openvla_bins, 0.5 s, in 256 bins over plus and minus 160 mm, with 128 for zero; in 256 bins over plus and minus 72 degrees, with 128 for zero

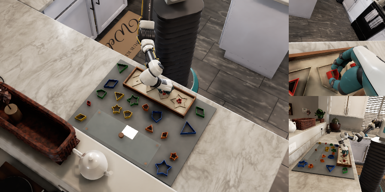R 118 -29 1894, 1 52 85, 98 -18 10, 18, tips 15 29 124, 24 62 125, 7 63 125, -10 43 56, -22 42 51. Base. Camera 1642, 1 -53 -85

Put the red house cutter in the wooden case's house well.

128 129 130 128 128 128 9 127 122 130 129 130 128 128 130 129 128 128 128 128 128 128 128 128 128
